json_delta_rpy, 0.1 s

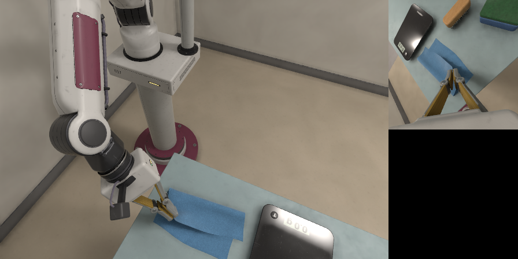R 560 420 897, 1 51 -86, 78 -55 -31, 3. Camera 659 528 1423, -53 -24 -82, -42 91 0

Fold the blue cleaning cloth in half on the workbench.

{"arm": {"position": {"x": 1.8, "y": -5.5, "z": -2.8}, "rotation": {"roll": 1.9, "pitch": 1.3, "yaw": -2.1}, "grip": 0.04}}
